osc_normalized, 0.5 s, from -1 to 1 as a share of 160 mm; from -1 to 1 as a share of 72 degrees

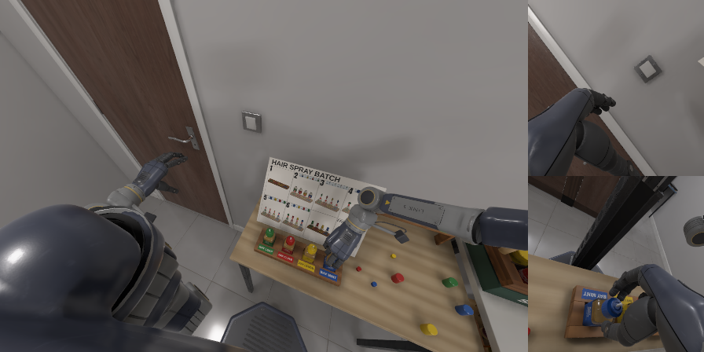R 383 -118 105, 1 0 -100, -93 38 -1, 38, tips 15 20 124, 24 73 126, 6 74 126, -10 41 66, -22 39 59. L 365 453 293, 71 1 -71, -71 -1 -71, 96, tips 15 12 123, 21 -106 124, 4 -106 125, -13 -107 122, -28 -104 102. Base. Camera 107 32 732, 62 26 -74, 39 -92 0

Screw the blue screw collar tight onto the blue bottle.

[0.002, -0.003, -0.001, 0.001, 0.001, -0.023, 0.41, -0.001, 0.031, 0.000, 0.000, -0.038, 0.000, 0.000, -0.037, 0.000, 0.000, 0.000, 0.000, 0.000, 0.000, 0.000, -0.002, 0.000, 0.001, 0.000, 0.000, 0.000, -1.00, 0.000, 0.000, 0.000, 0.000, 0.000, 0.000, 0.000, 0.000, 0.000, 0.000, 0.000, 0.000, 0.000, 0.000, 0.000, 0.000, 0.000, 0.000]
